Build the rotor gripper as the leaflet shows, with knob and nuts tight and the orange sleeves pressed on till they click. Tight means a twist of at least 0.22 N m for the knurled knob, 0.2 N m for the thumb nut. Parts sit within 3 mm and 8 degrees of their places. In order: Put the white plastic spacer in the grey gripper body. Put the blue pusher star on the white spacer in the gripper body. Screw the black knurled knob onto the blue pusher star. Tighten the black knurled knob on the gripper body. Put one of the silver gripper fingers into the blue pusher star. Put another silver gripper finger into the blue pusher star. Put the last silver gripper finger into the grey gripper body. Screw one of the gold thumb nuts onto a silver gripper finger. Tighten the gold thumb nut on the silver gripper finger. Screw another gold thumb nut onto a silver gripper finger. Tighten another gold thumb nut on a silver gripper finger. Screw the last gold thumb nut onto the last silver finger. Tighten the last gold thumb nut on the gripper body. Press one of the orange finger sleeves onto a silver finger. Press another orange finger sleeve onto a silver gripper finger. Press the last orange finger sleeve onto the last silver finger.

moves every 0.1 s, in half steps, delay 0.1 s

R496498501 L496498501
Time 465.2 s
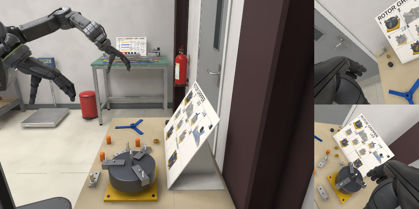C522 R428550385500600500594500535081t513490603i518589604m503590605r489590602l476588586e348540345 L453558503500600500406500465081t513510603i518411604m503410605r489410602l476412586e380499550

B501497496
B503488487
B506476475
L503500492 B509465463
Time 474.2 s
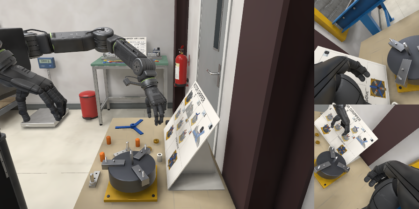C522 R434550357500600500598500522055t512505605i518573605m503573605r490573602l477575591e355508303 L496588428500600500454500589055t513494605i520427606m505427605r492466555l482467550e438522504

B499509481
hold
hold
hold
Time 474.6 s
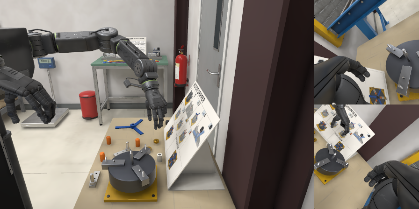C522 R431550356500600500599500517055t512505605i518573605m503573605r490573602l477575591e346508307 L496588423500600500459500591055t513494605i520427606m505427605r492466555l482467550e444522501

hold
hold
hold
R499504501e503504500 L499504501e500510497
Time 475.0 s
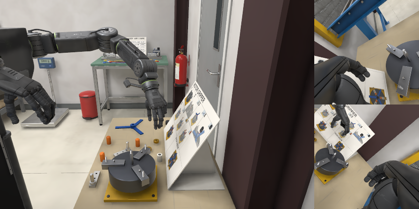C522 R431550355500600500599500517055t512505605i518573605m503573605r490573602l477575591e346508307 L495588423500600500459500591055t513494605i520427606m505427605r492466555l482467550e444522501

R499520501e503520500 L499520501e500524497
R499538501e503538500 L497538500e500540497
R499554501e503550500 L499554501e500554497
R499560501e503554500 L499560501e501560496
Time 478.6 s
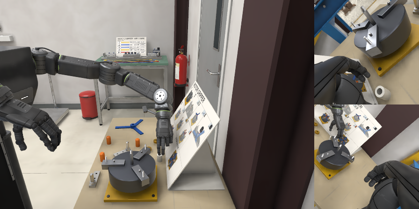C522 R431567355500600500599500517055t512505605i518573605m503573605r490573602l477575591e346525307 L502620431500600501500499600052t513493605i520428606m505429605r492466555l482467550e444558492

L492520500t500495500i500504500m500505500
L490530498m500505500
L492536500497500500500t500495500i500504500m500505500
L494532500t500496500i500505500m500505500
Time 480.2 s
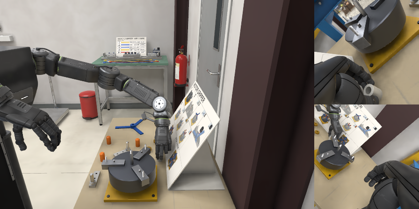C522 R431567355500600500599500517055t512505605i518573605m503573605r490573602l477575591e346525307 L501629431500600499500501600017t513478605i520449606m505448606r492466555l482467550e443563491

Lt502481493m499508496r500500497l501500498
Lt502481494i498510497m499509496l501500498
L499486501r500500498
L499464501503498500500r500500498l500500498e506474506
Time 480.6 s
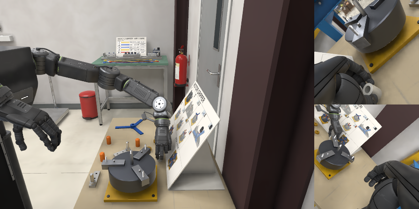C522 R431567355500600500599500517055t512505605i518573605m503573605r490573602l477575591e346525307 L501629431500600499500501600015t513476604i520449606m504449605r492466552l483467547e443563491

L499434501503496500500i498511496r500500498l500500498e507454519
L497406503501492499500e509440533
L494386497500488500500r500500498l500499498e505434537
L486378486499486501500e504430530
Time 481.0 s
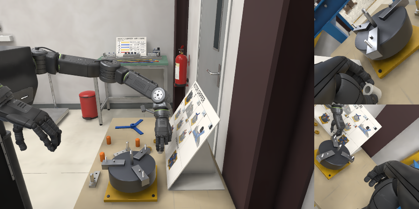C522 R431567355500600500599500517055t512505605i518573605m503573605r490573602l477575591e346525307 L501617431501600501497499600015t513476604i520449606m504449605r492467550l482467545e444556494

L472386466499486501500
L454406441500484500500r500499499l500499499
L441430421500484500500
L430452407499484501500e505452473
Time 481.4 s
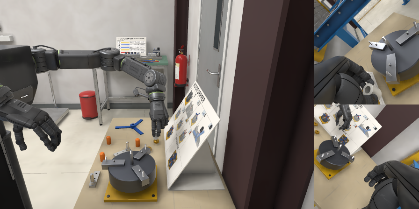C522 R431567355500600500599500517055t512505605i518573605m503573605r490573602l477575591e346524307 L496598423501600501487499599015t513476604i520449606m504449605r492466548l482466544e444544499

L426466400499486501500t501482494r499499499l500499499e504454460
L426478400499486501500e504454446
L432484410500488500500
L445488428500490500500
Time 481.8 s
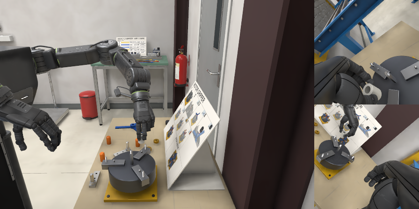C522 R431567355500600500599500517055t512505605i518573605m503573605r490573602l477575591e346525307 L483592405500600501478499598015t513476604i520449606m504449605r491465547l482465543e445535494

L461492454
L479494478
L492498494
L499498501499500501500
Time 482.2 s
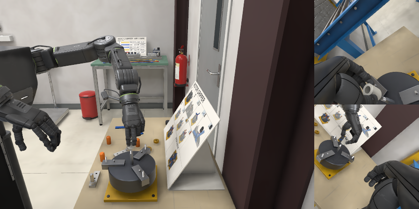C522 R431567355500600500599500517055t512505605i518573605m503573605r490573602l477575591e346525307 L477591397500600501475499597015t513476604i520449606m504449605r491465547l482465543e445530487

hold
hold
L497500503
hold
L497504506499500499500
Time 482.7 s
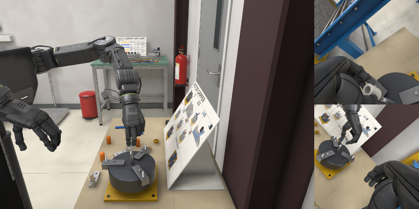C522 R431567355500600500599500517055t512505605i518573605m503573605r490573602l477575591e346525307 L477591397500600501475499597015t513476604i520449606m504449605r491465547l482465543e445531487

L497506508
L497508511
L496510510
L496514507
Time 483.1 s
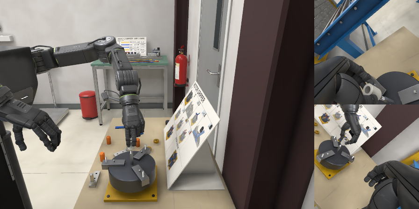C522 R431567355500600500599500517055t512505605i518573605m503573605r490573602l477575591e346525307 L477592398500600500475500597015t512476604i520449606m504449605r491465547l482465543e445531488

L499518504
L499520501
L499522501
L497522503
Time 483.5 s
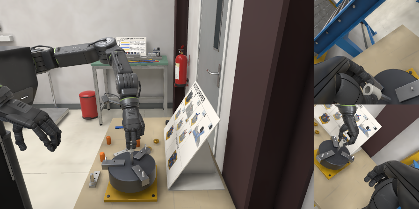C522 R431567355500600500599500517055t512505605i518573605m503573605r490573602l477575591e346525307 L477595398500600500475500597015t512476604i520449606m504449605r491465547l482465543e445533488

L499526504
L499528504
L500532503
L499536501e502516490
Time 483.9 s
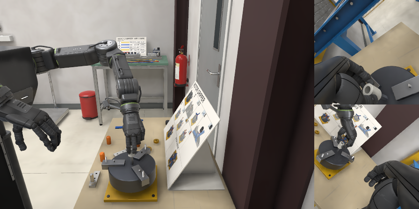C522 R431567355500600500599500517055t512505605i518573605m503573605r490573602l477575591e346525307 L477600398500600500475500597015t512476604i520449606m504449605r491465547l482465543e445535488

L497536503
L497530503
L499522504
L500516503
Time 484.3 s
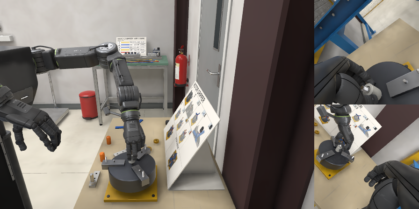C522 R431567355500600500599500517055t512505605i518573605m503573605r490573602l477575591e346525307 L477606398500600500475500597015t512476604i520449606m504449605r491465547l482465543e446538486

L499510501
hold
hold
L499502501t501486496i499508497m500506498r500499500
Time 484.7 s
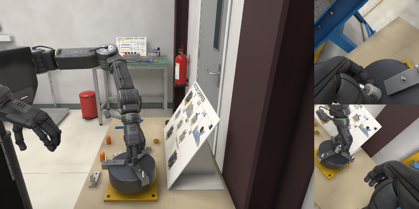C522 R431567355500600500599500517055t512505605i518573605m503573605r490573602l477575591e346525307 L477609398500600500475500597015t512476604i520450605m504449605r491465547l482465543e446539486

L499504501t500495499i500503499m500502499
Lt500501500i500499500m500499500r500501500
Lt500501500i500498500r500501500
L497500503t500501500i499498500m500498500
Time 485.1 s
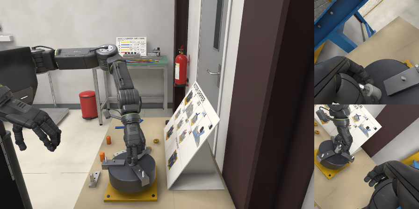C522 R431567355500600500599500517055t512505605i518573605m503573605r490573602l477575591e346525307 L477609398500600500475500597017t512478605i520449605m504448605r491465547l482465543e446539486

L497492503t500502500i499497500m500497500
L497472503t500505500i500493500m500493500r500500501l500501501
L499450504t500510500i500488500m500489500r500502502
L498424513t500514500i500484500m501485500r500501505l500502504
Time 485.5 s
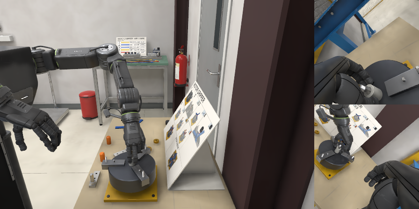C522 R431567355500600500599500517055t512505605i518573605m503573605r490573602l477575591e346525307 L477608398500600500475500597024t512481605i519445605m504444605r491465548l482465543e446539486

L497414528t501514500i500484500m501484500r500500504l500501503e494456531
L493434562t501508500r500500503l501501505e489462561
L491470597r500500502e483476589
L489504621t500501500r500500502l501501502
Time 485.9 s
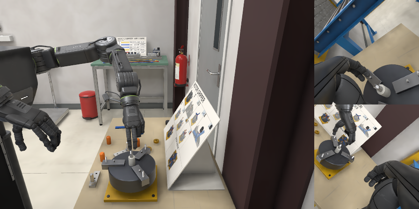C522 R431567355500600500599500517055t512505605i518573605m503573605r490573602l477575591e346525307 L477594405501600500475500597058t513496605i520426606m505426605r491466553l482467548e444532492

L488524628r500500502l500500501
L488536628l500500501
L488540626r500500501
L488540626e454526597
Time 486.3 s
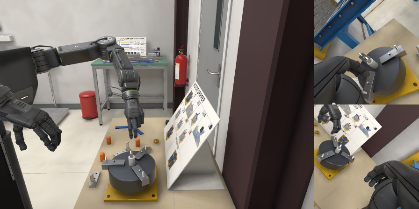C522 R431567355500600500599500517055t512505605i518573605m503573605r490573602l477575591e346525307 L475598427501600499475501597059t513497605i520425606m505425605r492467555l482467550e440533512

L488542626e450526590
L488542626e445528587
L488544626501498501500e440532582
L488542626e438528574
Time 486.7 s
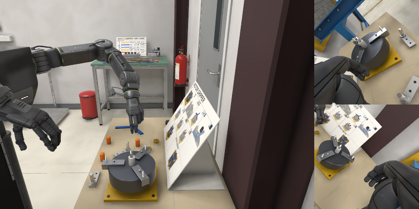C522 R431567355500600500599500517055t512505605i518573605m503573605r490573602l477575591e346525307 L473605449501600499475501597059t513497605i520425606m505425605r492466555l482467550e431538529

L488542626e435526565
L489540624e438522560
L488540623
L488540623
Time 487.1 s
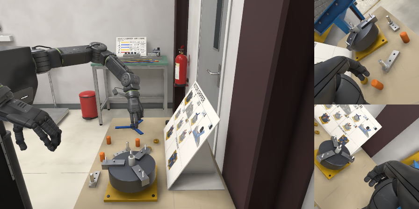C522 R431567355500600500599500517055t512505605i518573605m503573605r490573602l477575591e346525307 L471613471500600499474501597059t513497605i520425606m505425605r492466555l482467550e419542542

L488540623
L489538621
L491536614
L491530597
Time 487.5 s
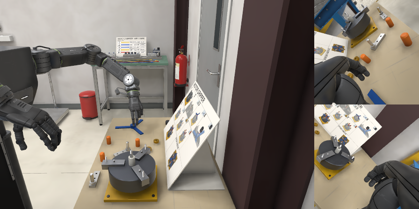C522 R431567355500600500599500517055t512505605i518573605m503573605r490573602l477575591e346525307 L469620493500600499474501597059t513497605i520425606m505425605r492466555l482467550e408546549

L493524573
L494514542
hold
L499500504
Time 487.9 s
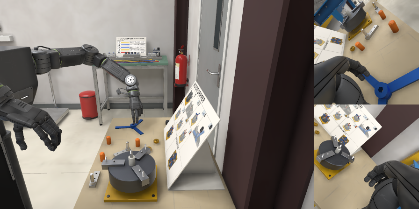C522 R431567356500600500599500517055t512505605i518573605m503573605r490573602l477575591e346525307 L468624505500600499474501597059t513497605i520425606m505425605r492466555l482467550e403547552

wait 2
L497498500
hold
L494502497t500496500i500504500m500505500
L490510493
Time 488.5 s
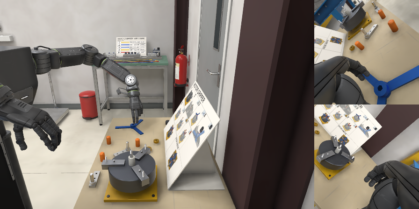C522 R431567356500600500599500517055t512505605i518573605m503573605r490573602l477575591e347525307 L468624505500600500474500597059t513497605i520425606m505425605r492466555l482467550e403547552

L487520490t500496500i500504500m500505500
L487526490t500496500i500504500m500505500
L490528493t500496500i500504500m500505500
L493524496t500496500i500505500m500505500
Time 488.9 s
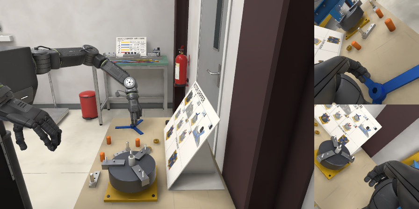C522 R431567355500600500599500517055t512505605i518573605m503573605r490573602l477575591e347525307 L467627504500600500474500597049t513492605i520430606m505431605r492466555l482467550e404547552

L497516497t500496500i500505500m500505500
Lt500496500i500505500m500505500
L499502499t500496500i500505500m500505500
Lt500496500i500506500m500505500
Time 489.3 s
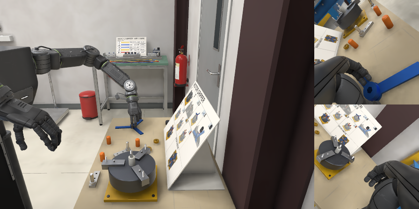C522 R431567355500600500599500517055t512505605i518573605m503573605r490573602l477575591e347525307 L466631503500600500474500597037t513487605i520437606m505438605r492466555l482467550e405548551

Lt500495500i500506500m500505500
Lt500495500i500506500m500505500
Lt500495500i500506500m500505500
Lt500499500i500506500m501500500
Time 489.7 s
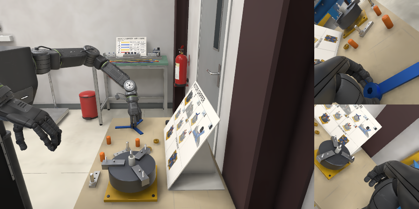C522 R431567355500600500599500517055t512505605i518573605m503573605r490573602l477575591e346525307 L466631503500600500474500597027t513482605i520443606m505443605r492466555l482467550e405548551

Lt500495499i500503499m500502499
Lt501487497i499505498m500505498r500499499l500500498
Lt501482495i499506497m500507497r500500497l501500498
Lt501486497i499506498m500506498
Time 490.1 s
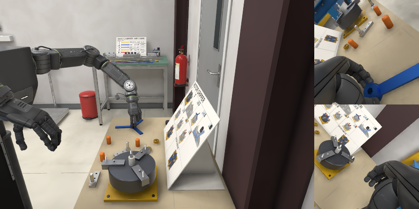C522 R431567355500600500599500517055t512505605i518573605m503573605r490573602l477575591e346525307 L466631503500600500474500597024t513481605i520445606m505444605r492466554l482467549e405548551

L497486500t501486497i499508498m500507498r500500498l501499498
L497462500500496500500r500500498
L500444480500490500500r500500498l500500498
L504438443500480500500t501485496r500500498l500500498
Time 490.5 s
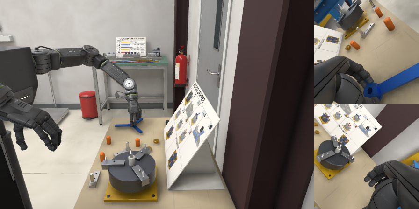C522 R431567355500600500599500517055t512505605i518573605m503573605r490573602l477575591e347525307 L466627503500600500472500596023t513481605i520445605m505445605r492466551l483466547e404548552

L509442408500472500500t502483496i498508498m499508497r500500498
L512446386500468500500t502481494i498509497m499509496r500500498l500500498e534484484
L511452376499468499500t502481495r500499498l500499498e550482474
L511456373499468499500i499510497e564480463
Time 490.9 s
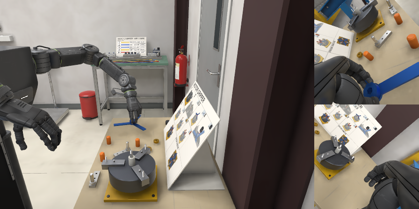C522 R431567355500600500599500517055t512505605i518573605m503573605r490573602l477575591e347525307 L468618487500600501457499590023t513480604i520445605m505445605r492466549l482467544e405546551

L511458373499468499500r500499499
L511458373499468499500
L511458373497468500500
L511458373497466500500
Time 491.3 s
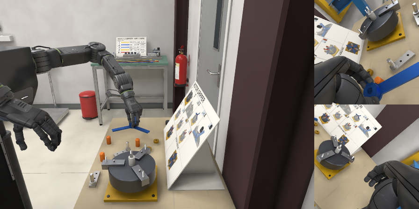C522 R431567355500600500599500517055t512505605i518573605m503573605r490573602l477575591e347525307 L470612468500600501443499582022t513480605i520445605m505445605r492465548l482466543e417542544

L511458373499466499500r500499499l500499499
L511458373499466499500e577484404
L511458373499468499500e573482394
L511458373499468499500e566482387
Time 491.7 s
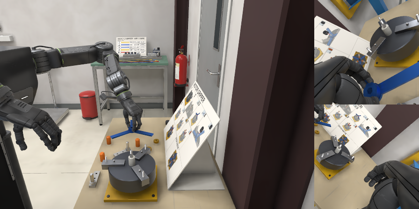C522 R431567355500600500599500517055t512505605i518573605m503573605r490573602l477575591e346525307 L473603442500600501425500567022t513480605i520446605m505445605r492464547l482465542e431540529

L511460373499468499500e559486374
L510460374500468500500e549484367
L511460376500468500500e538486366
L511464379499466499500e527486363
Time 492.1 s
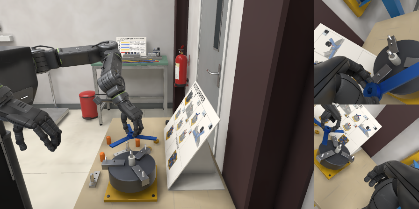C522 R431567355500600500599500517055t512505605i518573605m503573605r490573602l477575591e346525307 L475597422500600501415500553022t513480605i520446605m505445605r492464547l482465542e442537507

L509476391499468499500
L506492417499474499500
L502502448499482499500
L502504479499490499500
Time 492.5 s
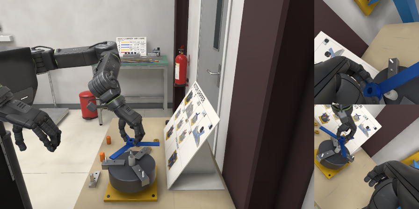C522 R431567355500600500599500517055t512505605i518573605m503573605r490573602l477575591e346525307 L477593400500600501406500535022t513480605i520446605m505445605r492464547l482465542e445535485

hold
hold
hold
hold
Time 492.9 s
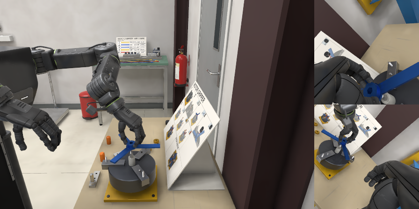C522 R431567355500600500599500517055t512505605i518573605m503573605r490573602l477575591e346525307 L478594399501600500405500532022t513480605i520446605m505445605r492464547l482465542e445536481

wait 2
L499500504
hold
L499500504
hold
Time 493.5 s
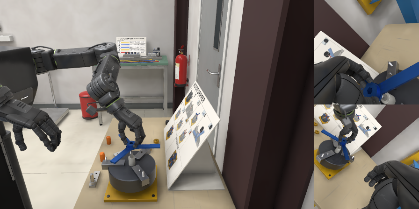C522 R431567355500600500599500517055t512505605i518573605m503573605r490573602l477575591e346525307 L478594399501600500405500532022t513480605i520446605m505445605r492464547l482465542e445536481

hold
L497500503
L496502501500500503500
L496506501
L496508501
L497512503
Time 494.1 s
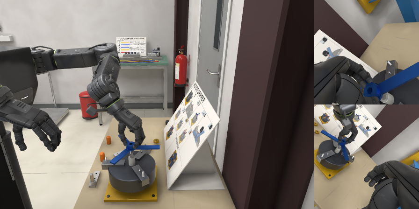C522 R431567355500600500599500517055t512505605i518573605m503573605r490573602l477575591e346525307 L478595399499600500405499532022t513480605i520446605m505445605r492464547l482465542e445537481

L497512503
L499512501
L499512501
L499512501
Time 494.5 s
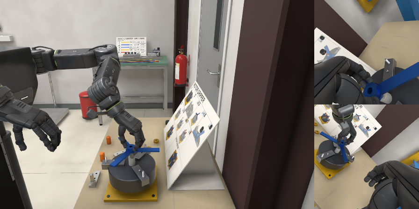C522 R431567355500600500599500517055t512505605i518573605m503573605r490573602l477575591e346525307 L477597399499600500405499532022t513480605i520446605m505445605r492464547l482465542e446538481

L499512504
L499512504
L499512504
L499512501
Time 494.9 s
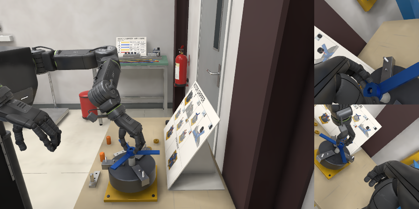C522 R431567355500600500599500517055t512505605i518573605m503573605r490573602l477575591e346525307 L478600399499600500405499532022t513480605i520446605m505445605r492464547l482465542e446540481

L499512501
L499512501
L497510503t500481495i498510497m501508498
L497506503
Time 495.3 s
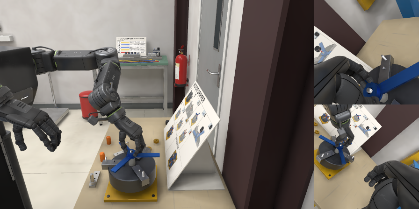C522 R431567355500600500599500517055t512505605i518573605m503573605r490573602l477575591e346525307 L478602399499600500405499532022t513480605i520445605m505445605r492464547l482465542e446541480

hold
hold
L499502504t501486497i499508498m499507498
L499504504t501495499i500503499m500502499
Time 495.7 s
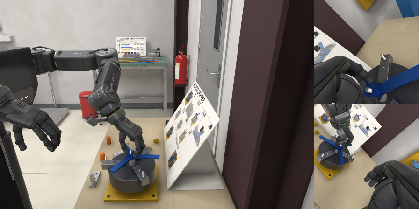C522 R431567355500600500599500517055t512505605i518573605m503573605r490573602l477575591e346525307 L477603399499600500405499532023t512480604i520445605m506445606r492464547l482465542e446542480

Lt500501500i500499500m500499500
Lt500501500i500499500
L500500503t500502500i499498500m500498500
L500494503t500502500i499498500m500497500
L499476504t500505500i500493500m500492501r500501501l500501501e500482497
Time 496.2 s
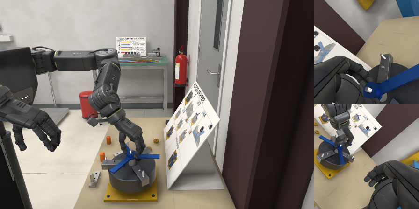C522 R431567355500600500599500517055t512505605i518573605m503573605r490573602l477575591e346525307 L477603399499600500405499532026t512482605i521444606m506444605r492464547l482465542e446542481

L500458511500502497500t500509500i500489500m500487500r500502503l501502502
L510456543t500513500i500485500m500485500r500501505l500501503
L522466581499504499500i500488500l500501503
L533478610500504500500r500500502l500501505e491486600
